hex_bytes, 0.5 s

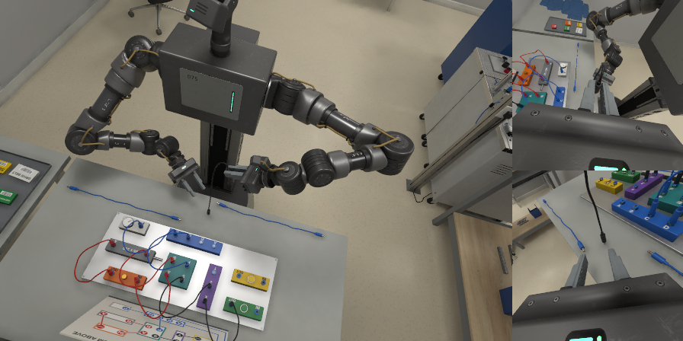R -62 1096 597, 63 50 -60, -69 0 -72, 39. L 46 808 516, -79 51 35, 41 0 91, 12. Base. Camera 1986, 13 83 54, 99 -16 0

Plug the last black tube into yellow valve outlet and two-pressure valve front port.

800800800800800800A6296A80A720800800800FFF800800800
